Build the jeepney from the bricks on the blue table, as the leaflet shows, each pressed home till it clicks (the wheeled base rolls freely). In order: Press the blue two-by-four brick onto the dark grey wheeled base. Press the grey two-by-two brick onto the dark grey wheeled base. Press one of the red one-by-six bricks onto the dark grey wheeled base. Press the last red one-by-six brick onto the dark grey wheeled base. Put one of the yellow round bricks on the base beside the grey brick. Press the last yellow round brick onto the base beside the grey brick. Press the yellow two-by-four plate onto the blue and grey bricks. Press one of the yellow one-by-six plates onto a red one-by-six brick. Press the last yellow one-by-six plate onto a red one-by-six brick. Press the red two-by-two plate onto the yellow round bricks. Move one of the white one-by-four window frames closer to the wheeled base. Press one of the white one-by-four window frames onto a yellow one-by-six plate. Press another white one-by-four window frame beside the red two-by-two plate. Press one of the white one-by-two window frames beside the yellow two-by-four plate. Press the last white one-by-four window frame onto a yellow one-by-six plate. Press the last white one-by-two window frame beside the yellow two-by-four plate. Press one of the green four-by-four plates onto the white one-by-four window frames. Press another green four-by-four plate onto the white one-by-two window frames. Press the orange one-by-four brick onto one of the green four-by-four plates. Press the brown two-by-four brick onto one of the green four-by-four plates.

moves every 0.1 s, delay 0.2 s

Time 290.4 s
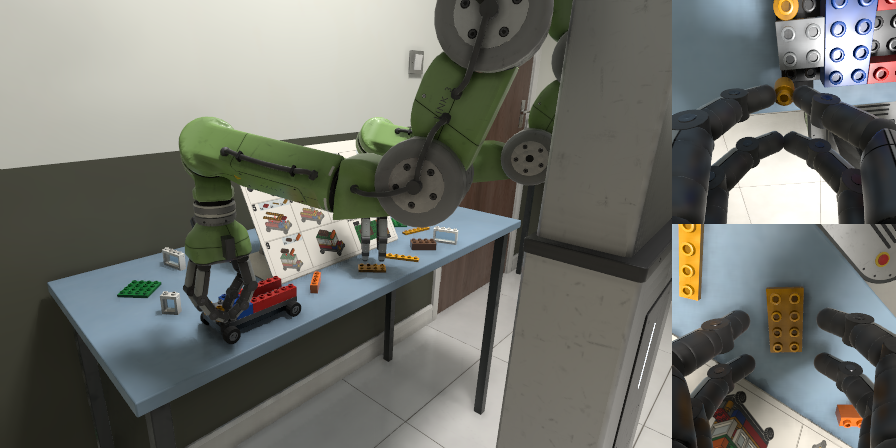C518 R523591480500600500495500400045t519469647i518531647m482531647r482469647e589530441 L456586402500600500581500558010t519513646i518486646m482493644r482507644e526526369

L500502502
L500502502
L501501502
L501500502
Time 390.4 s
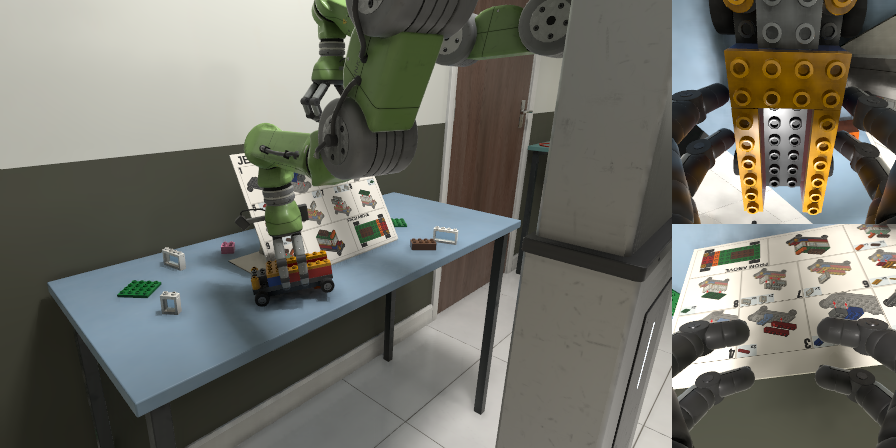C518 R499522512500600499419499441041t518472630i518528630m482529630r482471630e558480465 L479592450513599503483499599075t519546647i518454647m482454647r482546647e510516383

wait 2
Lt500494500i500505500m500506500r500494500
Lt500489500i500511500m500511500r500489500
Lt500497500i500504500m500505500r500495500
Lt500493499i500511499m500511499r500489499
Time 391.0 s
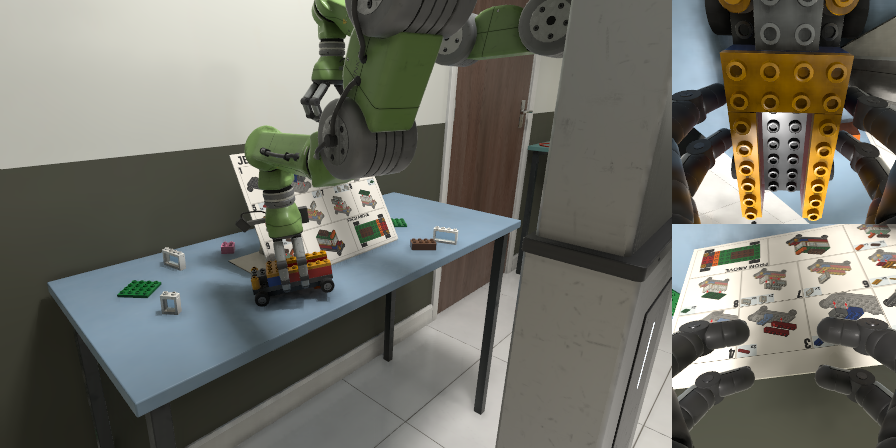C518 R499522512500600499419499441041t518472630i518528630m482529630r482471630e558480465 L479592450513599503483499599071t519543647i518456647m482457647r482543647e510516383

Lt500490498i500515497m500516497r500485497
Lt500487498i500517497m500518497r500482497
hold
hold
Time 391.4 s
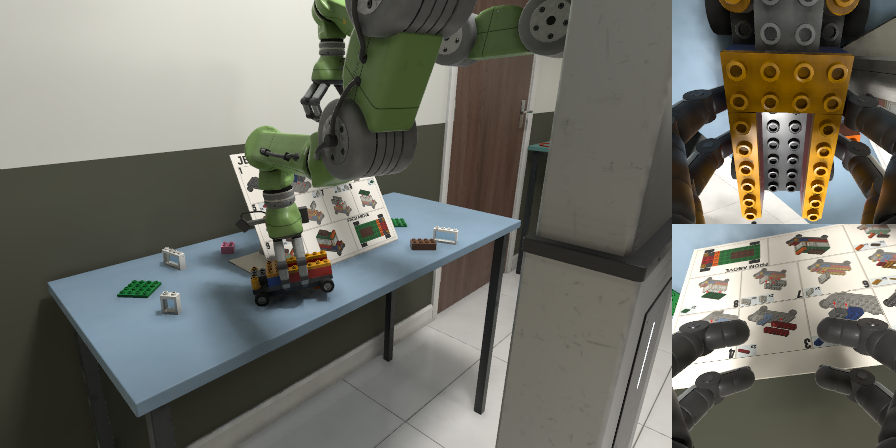C518 R499522512500600499419499441041t518472630i518528630m482529630r482471630e558480465 L479592450513599503483499599058t519538646i518463646m482463646r482538646e510516383

hold
hold
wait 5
L501497499
L501496499
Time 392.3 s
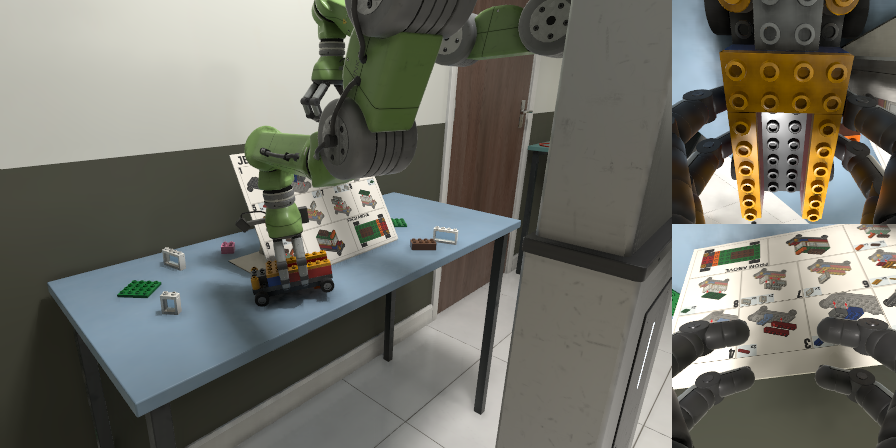C518 R499522512500600499419499441041t518472630i518528630m482529630r482471630e558480465 L479592450513599503483499599058t519537646i518463646m482463646r482537646e510516383

L501494498
L500493498
L500493498
L501493498
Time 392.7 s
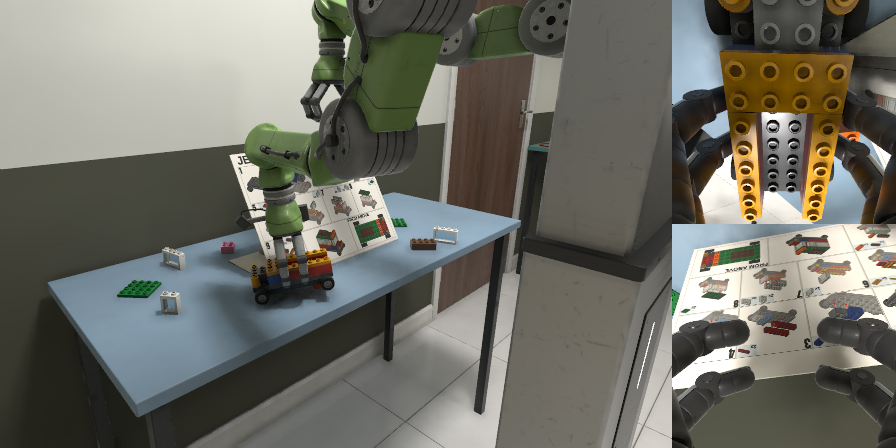C518 R499522512500600499419499441041t518472630i518528630m482529630r482471630e558480465 L480590450513599503483499599058t519537646i518463646m482463646r482537646e511516383

L501493498
L501493499
L501493499
L501493499
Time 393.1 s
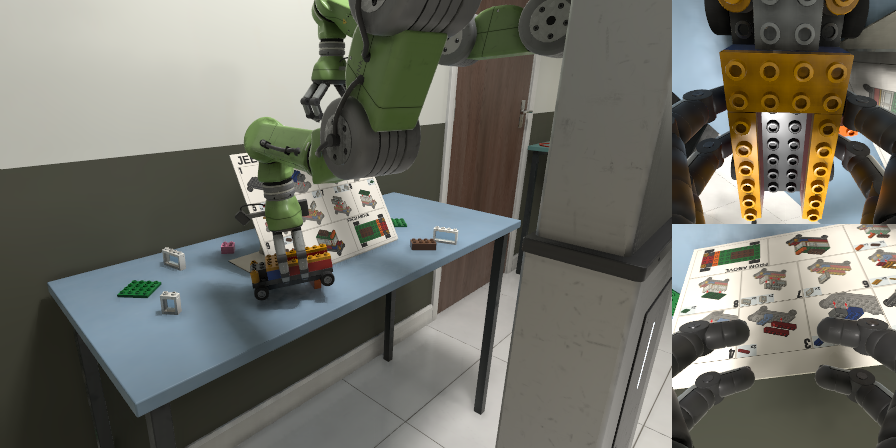C518 R499522512500600499419499441041t518472630i518528630m482529630r482471630e558480465 L480588449513599503483499599058t519537646i518463646m482463646r482537646e511516382

L501493498
hold
L500497499
hold
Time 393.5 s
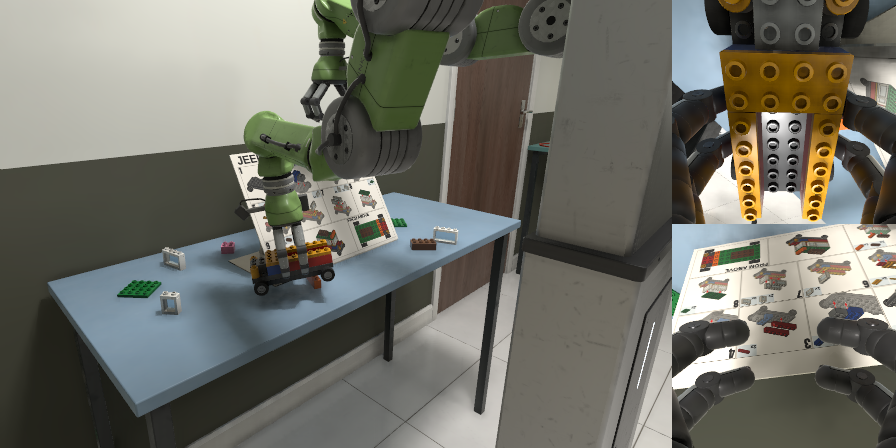C518 R499522512500600499419499441041t518472630i518528630m482529630r482471630e558480465 L480586449513599503483499599058t519537646i518463646m482463646r482537646e511516381

hold
hold
L500499497500499500500
L498499495500497500500
L495500491499494501500
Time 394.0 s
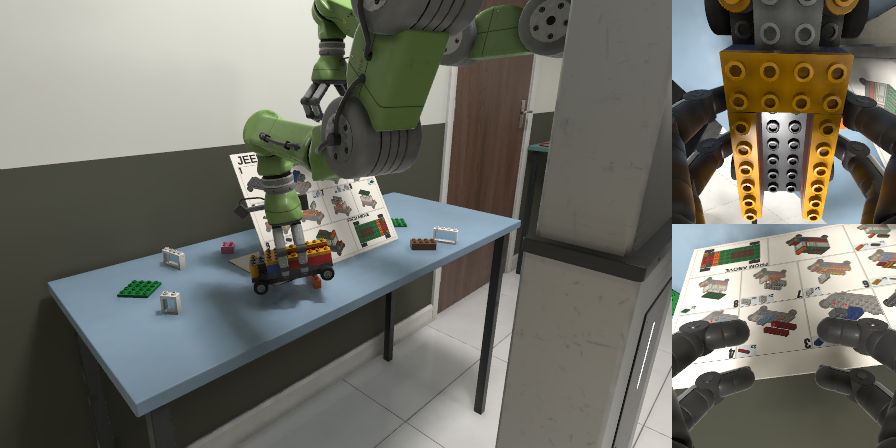C518 R499522512500600499419499441041t518472630i518528630m482529630r482471630e558480465 L479585448513599503483499598058t519537646i518463646m482463646r482537646e511515381

L492500488498492502500
L490500485498491502500
L489500484499490503500
L489501483499489503500
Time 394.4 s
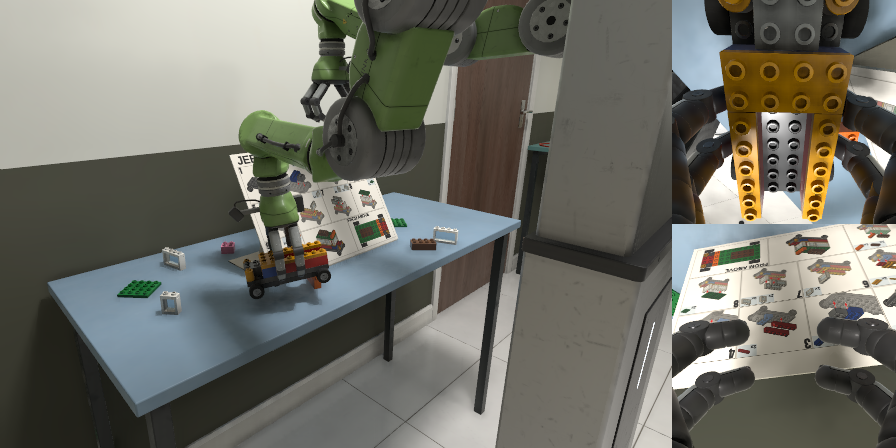C518 R499522512500600499419499441041t518472630i518528630m482529630r482471630e558480465 L476585444511599503472501596058t519537646i518463646m482463646r482537646e512516379

L489500484498489503500
L489500484498489503500
L489500484498489503500
L489501483499489503500
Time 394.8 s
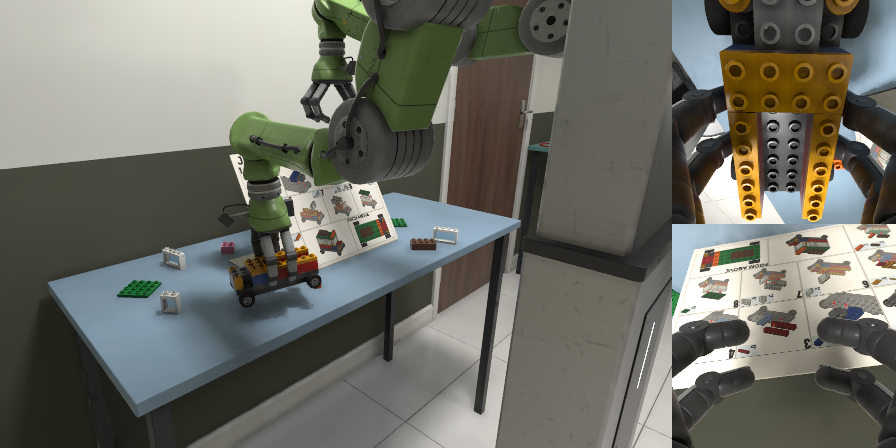C518 R499522511500600499419499441041t518472630i518528630m482529630r482471630e558480465 L471586437507600502457501590058t519537646i518463646m482463646r482537646e514516376

L489501483499490502500
L490501483499490502500
L489500484499489503500
L490502485499490503500
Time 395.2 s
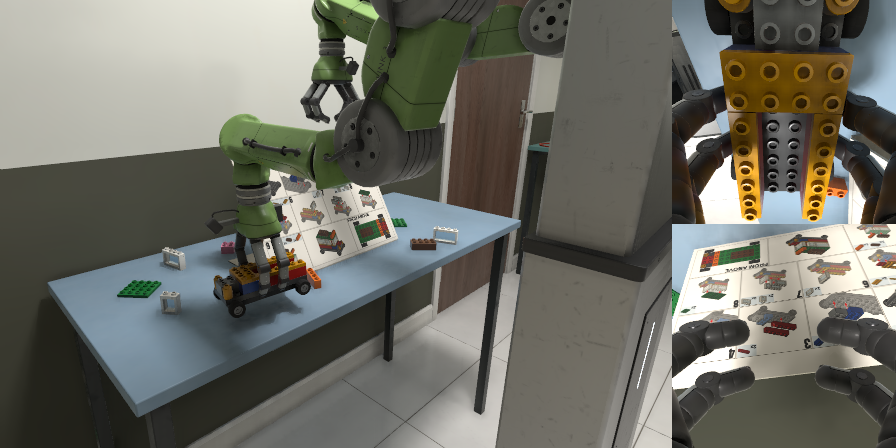C518 R499522512500600499419499441041t518472630i518528630m482529630r482471630e558480465 L466587431504600502444501583058t519537646i518463646m482463646r482537646e516516374

L492504487499491503500
L495507490499494502500
L497509494499497501500
L499509497
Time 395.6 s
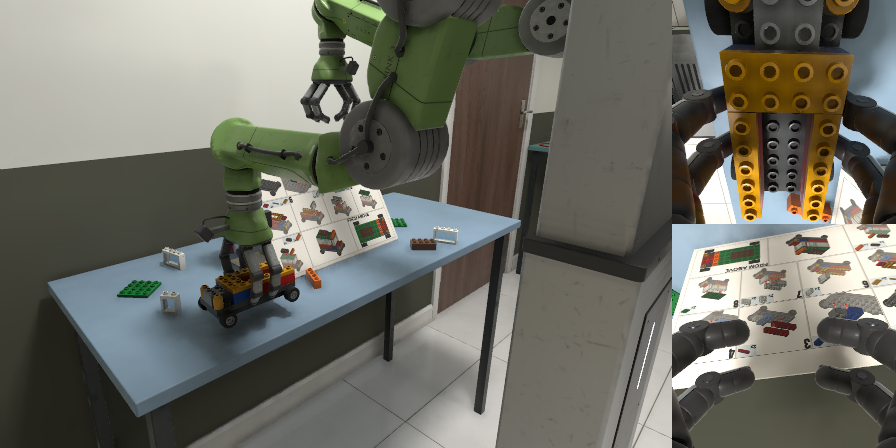C518 R499522511500600499419499441041t518472630i518528630m482529630r482471630e558480465 L462589425500600501434500575058t519537646i518463646m482463646r482537646e517516372

L500507499
L501506500
L501506500
R501499499 L501504500
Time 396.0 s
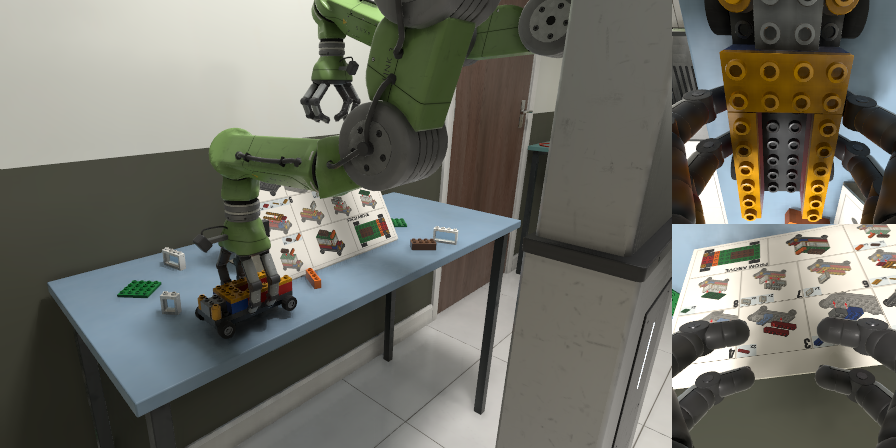C518 R499522512500600499419500441041t518472630i518528630m482529630r482471630e558480465 L461593425500600500433500574058t519537646i518463646m482463646r482537646e517517373

L501502500
hold
hold
hold
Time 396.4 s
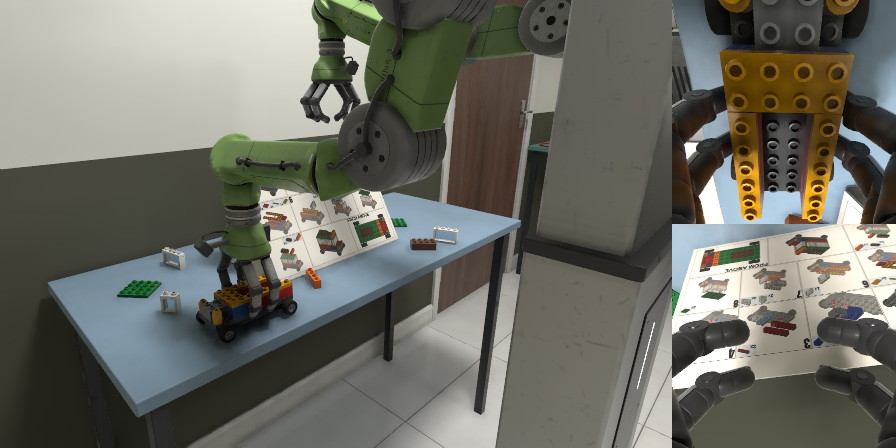C518 R499522511500600499419500441041t518472630i518528630m482529630r482471630e558480465 L462594425500600500433500574058t519537646i518463646m482463646r482537646e517517373

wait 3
L501500499
hold
L501500499
L500500500
hold
